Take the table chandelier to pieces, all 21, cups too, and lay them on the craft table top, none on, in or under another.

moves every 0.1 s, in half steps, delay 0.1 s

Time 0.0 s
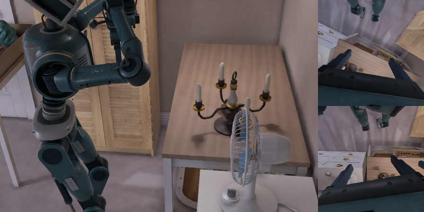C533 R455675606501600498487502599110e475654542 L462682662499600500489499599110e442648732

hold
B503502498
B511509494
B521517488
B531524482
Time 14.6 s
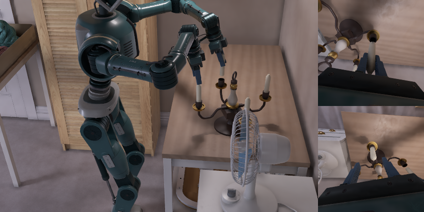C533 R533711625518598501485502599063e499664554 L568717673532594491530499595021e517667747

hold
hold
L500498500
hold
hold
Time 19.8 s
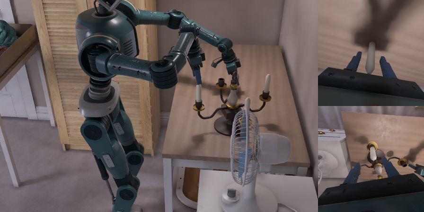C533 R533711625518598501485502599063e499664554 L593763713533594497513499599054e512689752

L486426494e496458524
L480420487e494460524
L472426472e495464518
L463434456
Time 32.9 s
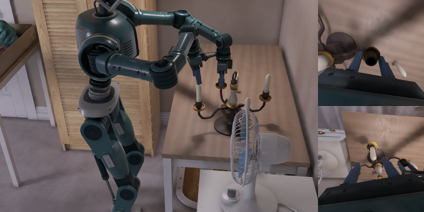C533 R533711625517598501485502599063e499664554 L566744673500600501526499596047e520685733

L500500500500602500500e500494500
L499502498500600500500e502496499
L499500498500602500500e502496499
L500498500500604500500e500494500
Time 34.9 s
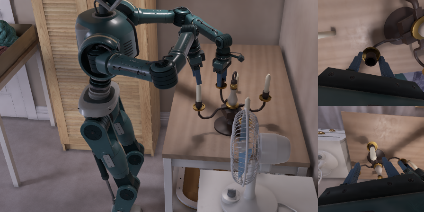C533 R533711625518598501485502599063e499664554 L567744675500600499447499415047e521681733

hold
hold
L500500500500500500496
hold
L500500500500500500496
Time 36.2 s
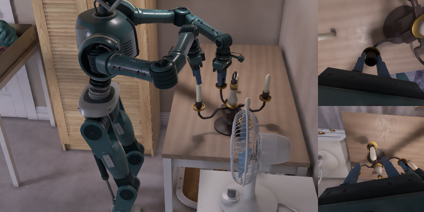C533 R533711625518598501485502599063e499664554 L567744675500600499446499416030e521681733

L500500500500500500496
hold
hold
L500500500502484499500
L500500500502464499500
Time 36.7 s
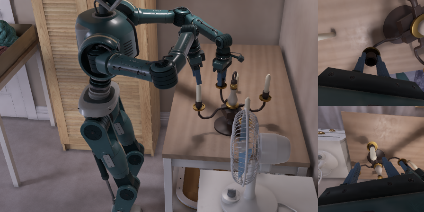C533 R533711625518598501485502599063e499664554 L567744675500600499450499414030e521681733

L500500500500440500500e500496500
L500500500500418500500e500496500
L500500500502406499500
L500500500502398499500
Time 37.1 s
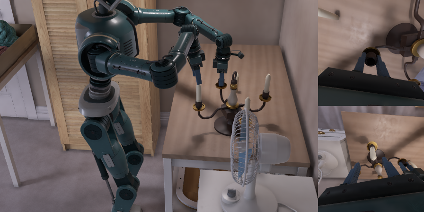C533 R533711625518598501485502599063e499664554 L566744675501600499502499400030e521681734

L500502500502398499500
L501502502502396499500e501500498
L500502500502396501500e501498498
L500502500501398502500e501502498
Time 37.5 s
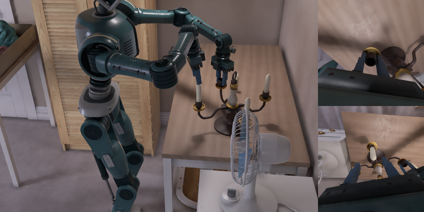C533 R533711625518598501485502599063e499664554 L566744675501600500563499422030e521682734

L500502500500396500500e501504498
L500500500500396500500
L499500498500396500500
L499500498500398500500
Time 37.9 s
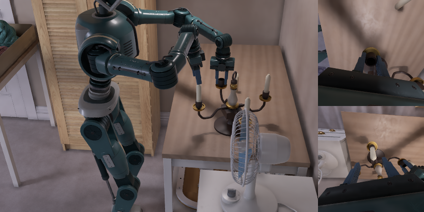C533 R533711625518598501485502599063e499664554 L566744675501600500599499487030e521682734

L502500499500398500500
L502500499500398500500e499500498
L502502499500394500500e501498498
L502502499502396499500
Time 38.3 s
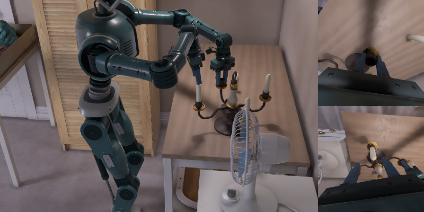C533 R533711626518598501485502599063e499664554 L566744674499600500575500566029e520683734

L499502498502398499500
L500502500502396499500
L500502500501396498500
L500502500501398498500e500502500
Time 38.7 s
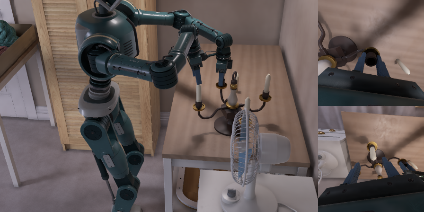C533 R533711626518598501485502599063e499664554 L566744673499600500518500598029e520685733

L500502500502396499500
L500502500502398501500
L500502500502398501500
L500502500502398499500e500504500
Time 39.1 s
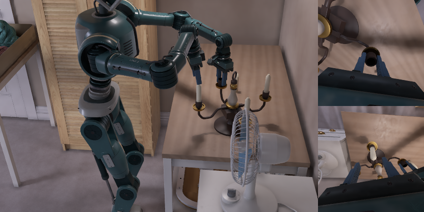C533 R533711625518598501485502599063e499664554 L567744674499600500438500579030e520687733

L500502500500396500500e500502500
L500502500500400500500e499504498
L500500500500408500500
L500500500500422500500
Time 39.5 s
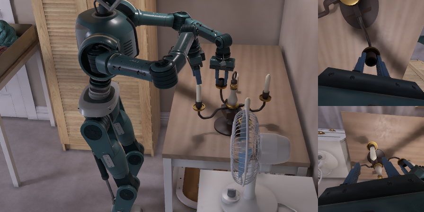C533 R533711625518598501485502599063e499664554 L567744674499600499402500518029e520688733

L500500500500444500500
L500500500500462500500
L500500500500482500500
L500500500500494500500
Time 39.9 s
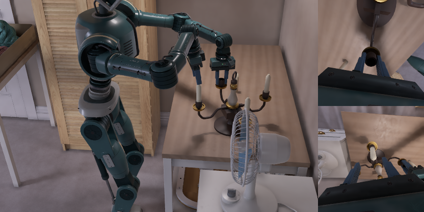C533 R533711625518598501485502599063e499664554 L567744674499600499401499488029e520689733

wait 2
L500498500
L500496500
L501492502
hold
L501492502
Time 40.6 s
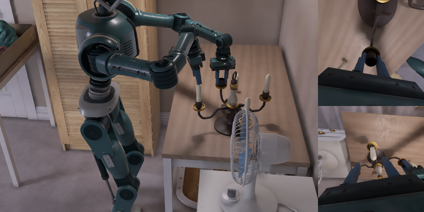C533 R533711625517598501485502599063e499664554 L567744674499600499401499487029e520689733

hold
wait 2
L499494502500500500504
hold
L501492504
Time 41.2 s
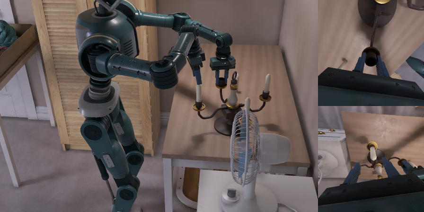C533 R533711625517598501485502599063e499664554 L567743674499600499401499487029e520688733

L501490504
hold
hold
hold
hold
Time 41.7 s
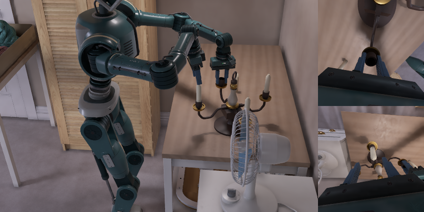C533 R533711625517598501485502599063e499664554 L567743674499600499401499487029e520688733

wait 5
L501490504
L501488504
L501488504
L501488504
L499488504
hold
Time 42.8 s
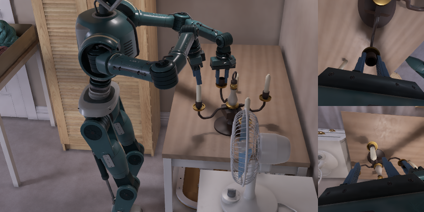C533 R533711625517598501485502599063e499664554 L567742674499600499401499487029e520688733

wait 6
L501488504
hold
L501486504
L501484504
L501482504
hold
L501482504
L501480502
hold
hold
hold
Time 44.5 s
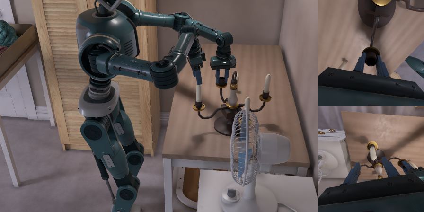C533 R534711625517598501485502599063e499664554 L567742673499600499401499487029e520688732

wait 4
L501484504
L501488504
L502490506
L502494506
L502498506
L502502506
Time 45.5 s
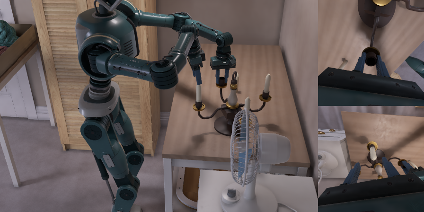C533 R533711625517598501485502599063e499664554 L567742674499600498401499488029e520688733

L500504506
L499506504
L499506504
L499506504
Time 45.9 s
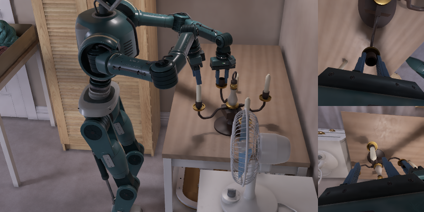C533 R533711625518598501485502599063e499664554 L567743674499600498401499487029e519689733

hold
L501500502502500499500
L500500500
hold
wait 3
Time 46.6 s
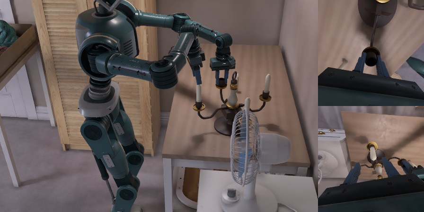C533 R533711625518598501485502599063e499664554 L567744674499600498401499487029e519689733

hold
hold
L500500500502500499515
L500500500502500499513
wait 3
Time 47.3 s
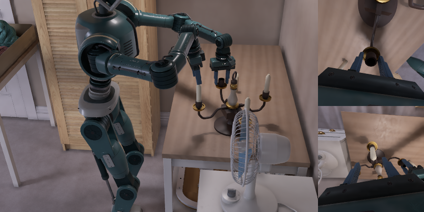C533 R533711625518598501485502599063e499664554 L567744674500600499401500487042e520689733

hold
L500500500500516500500
L500500500500536500500e502490501
L500500500500562500500e502488501
L500500500500582500500e502490501
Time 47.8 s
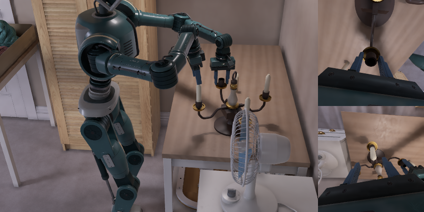C533 R533711625517598501485502599063e499664554 L567744674500600499400500505042e520688733

L500500500500596500500
L500500500500602500500
L500500500500604500500
L498500501500604500500
